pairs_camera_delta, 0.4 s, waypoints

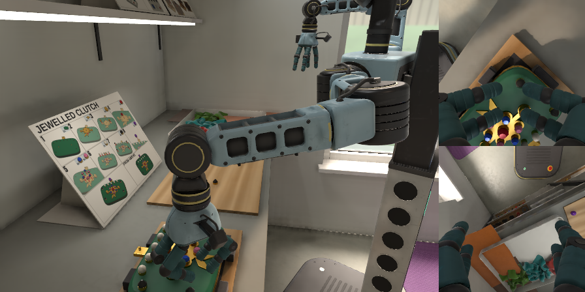R 362 -335 1272, 0 93 36, -62 28 -73, 112, tips 19 -66 131, 19 66 131, -19 66 131, -19 -66 131. L -39 216 513, 3 95 30, -86 18 -48, 21, tips 19 19 109, 19 -18 109, -19 -18 109, -19 19 109. Base. Camera 476, 0 -93 -36

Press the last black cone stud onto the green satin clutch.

R: position x=+0 y=+0 z=+0 rotation rx=-0.1 ry=+0.0 rz=+0.0 | L: position x=+8 y=-48 z=+100 rotation rx=+0.2 ry=-6.0 rz=-3.0 grip=+1 thumb thumb_x=+0 thumb_y=+0 thumb_z=+0 index index_x=+0 index_y=-1 index_z=+0 middle middle_x=+0 middle_y=-1 middle_z=+0 ring ring_x=+0 ring_y=+0 ring_z=+0 | base forward=+0 left=+0 turn_left=+0.0
